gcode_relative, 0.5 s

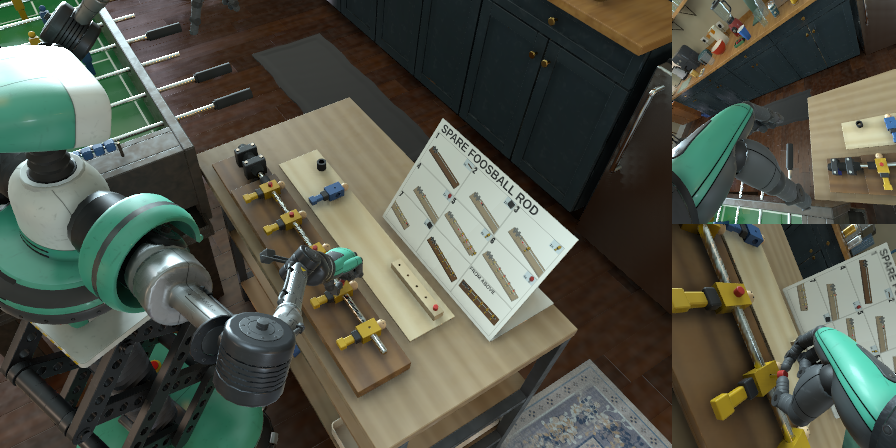R 361 -386 853, 9 -25 -96, 99 16 5, 1, tips 18 35 106, 19 56 108, 7 45 63, -10 42 56, -22 42 51. L 509 64 1270, 0 0 -100, -100 0 0, 96, tips 15 12 123, 21 -106 124, 4 -106 125, -13 -107 122, -28 -104 102. Base. Camera -204 -790 1890, 51 39 -77, 60 -80 0

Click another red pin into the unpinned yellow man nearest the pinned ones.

T1 G91 G1 X0.1 Y1.7 Z-1.5 A0.0 B0.0 C0.0 S0.0
